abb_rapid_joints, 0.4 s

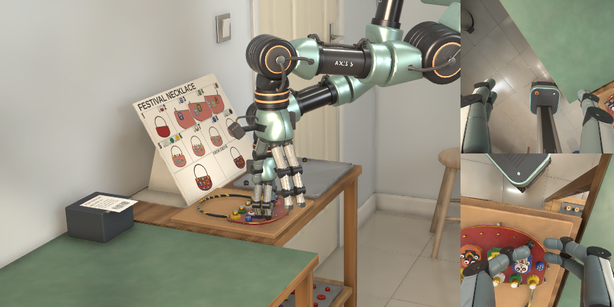R joints 7 0 71 1 -77 -51, 451 -230 33, 2 3 -100, 64 77 3, 19, tips 0 -19 130, 12 17 131, -12 17 131. L joints 41 -12 58 -9 -99 96, 614 135 243, 0 0 -100, 0 -100 0, 126, tips 0 75 145, 12 -74 147, -12 -74 147. Torso joints 945. Base. Camera 1195 1283 699, -38 -88 -29, -91 41 -4
T_ROB_R: MoveAbsJ [7.2,-0.1,71.4,1.5,-77.5,-50.6], vmax, fine, tool0;
T_ROB_R: g_MoveTo 18.7;
T_ROB_R: Set_thumb [0.0,-18.8,129.8];
T_ROB_R: Set_index [11.5,16.9,131.1];
T_ROB_R: Set_middle [-11.5,17.2,130.9];
T_ROB_L: MoveAbsJ [40.8,-11.5,58.2,-8.9,-99.5,96.1], vmax, fine, tool0;
T_ROB_L: g_MoveTo 126.1;
T_ROB_L: Set_thumb [0.0,75.2,145.4];
T_ROB_L: Set_index [11.5,-74.1,146.5];
T_ROB_L: Set_middle [-11.5,-74.1,146.5];
Set_torso [944.9];
Set_base [0.0,0.0,0.0];

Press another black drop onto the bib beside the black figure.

T_ROB_R: MoveAbsJ [4.3,1.4,79.8,3.3,-82.7,-50.7], vmax, fine, tool0;
T_ROB_R: g_MoveTo 92.5;
T_ROB_R: Set_thumb [0.0,-58.7,145.1];
T_ROB_R: Set_index [11.5,58.9,146.3];
T_ROB_R: Set_middle [-11.5,58.8,146.1];
T_ROB_L: MoveAbsJ [40.7,-11.6,58.4,-8.9,-99.6,96.1], vmax, fine, tool0;
Set_base [-0.2,-0.1,0.0];
